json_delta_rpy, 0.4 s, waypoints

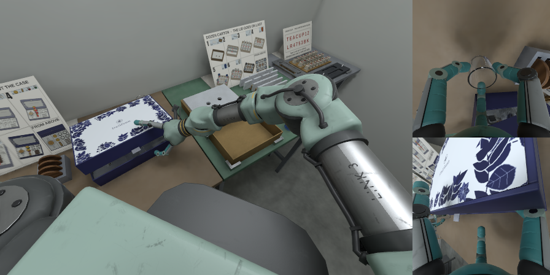R 375 352 95, -15 79 -60, 10 -59 -80, 116, tips 0 -99 138, 40 28 147, -44 26 147. L 47 550 49, 13 11 -98, -10 99 10, 45, tips 0 31 146, 27 -15 146, -26 -15 146. Base. Head 22 52. Camera 92 32 604, 56 22 -79, 37 -93 0

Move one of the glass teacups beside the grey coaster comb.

{"right": {"position": {"x": 0.0, "y": -0.3, "z": -0.4}, "rotation": {"roll": -0.1, "pitch": 0.0, "yaw": 0.1}, "thumb": {"thumb_x": 0.0, "thumb_y": -0.5, "thumb_z": 0.0}, "index": {"index_x": 0.0, "index_y": 0.0, "index_z": -0.3}, "middle": {"middle_x": 0.4, "middle_y": -0.1, "middle_z": 0.0}}, "left": {"position": {"x": 0.3, "y": -0.7, "z": -3.6}, "rotation": {"roll": 0.0, "pitch": -0.1, "yaw": 0.0}, "grip": 0.21, "thumb": {"thumb_x": 0.0, "thumb_y": -7.8, "thumb_z": -2.4}, "index": {"index_x": -9.3, "index_y": 6.3, "index_z": -3.1}, "middle": {"middle_x": 9.0, "middle_y": 6.4, "middle_z": -2.9}}, "head": {"pan": 0.1, "tilt": 0.0}}
